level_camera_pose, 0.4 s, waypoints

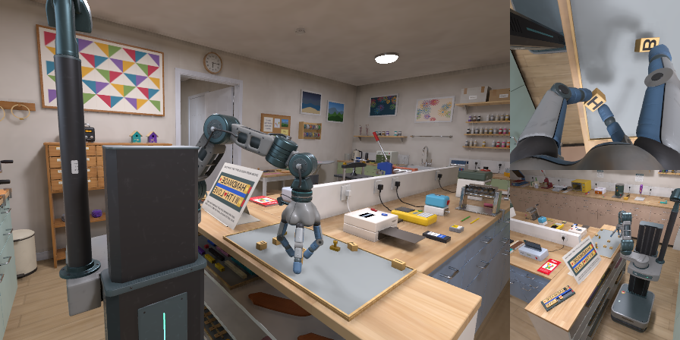R 140 334 713, 0 100 0, 98 0 -21, 23, tips 0 -20 156, 114 0 146, 0 21 156, -113 0 147. Base. Camera 417, 0 13 99, 100 -3 0
R535583428500600500598500479023t500500500i500500500m500500500r500500500 B500500500

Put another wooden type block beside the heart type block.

R522578447500600500600500491022m500499499
